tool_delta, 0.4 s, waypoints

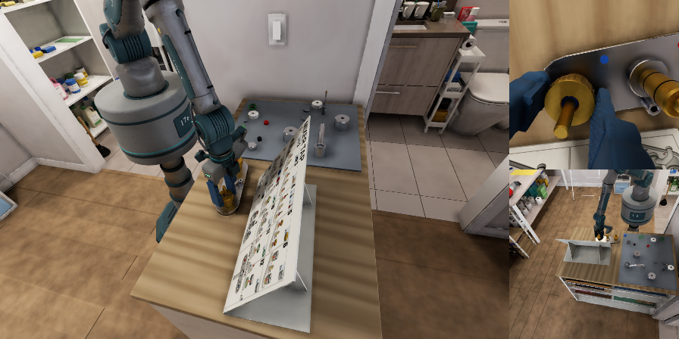R -121 569 489, 0 100 1, 60 -1 80, 43. Base. Camera 615, -6 70 71, 100 8 0

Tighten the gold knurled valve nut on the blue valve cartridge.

R492500499500500535490 B500500500
